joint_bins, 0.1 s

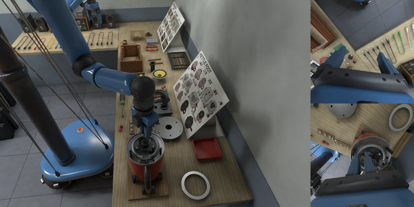R joints 83 18 88 0 -106 97, 132 -678 230, 0 0 -100, 0 -100 0, 16. L joints 12 18 97 0 -114 -3, 520 309 271, 0 0 -100, -16 99 0, 94. Torso joints 827. Base. Camera -156 -1033 841, 49 51 -70, 72 -69 0

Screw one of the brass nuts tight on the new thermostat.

128 128 128 128 129 85 48 128 128 128 128 128 128 255 128 128 128 128
